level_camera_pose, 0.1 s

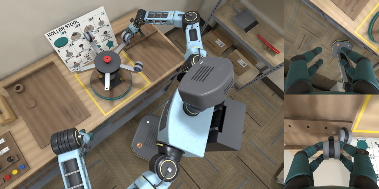R 5 950 850, -25 93 27, -74 0 -68, 31, tips 18 -24 131, 19 24 131, -19 24 131, -19 -24 131. L -184 736 37, 0 100 0, 30 0 96, 45, tips 18 30 131, 19 -31 131, -19 -31 131, -19 31 131. Base. Camera 1861, 8 93 35, 100 -9 0
R501737462475593527426500432031t500500500i500500500m500500500r500500500 L454684259500600500530500596045t500500500i500500500m500500500r500500500 B500500500

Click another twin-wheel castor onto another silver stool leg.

R492721454471593524437501422016t500521492i500468485m500468485r500533485
